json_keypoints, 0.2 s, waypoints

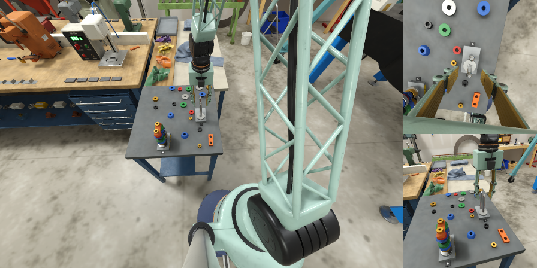R 652 179 172, 2 1 -100, -1 -100 -1, 67. Camera 48 206 793, 51 -3 -86, -5 -100 0
{"arm": {"points": [650.2, 178.2, 291.8, 652.4, 222.5, 172.0, 651.9, 135.1, 171.6]}}

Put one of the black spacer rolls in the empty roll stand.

{"arm": {"points": [642.4, 178.9, 301.8, 643.4, 223.0, 181.9, 642.9, 135.5, 181.7]}}
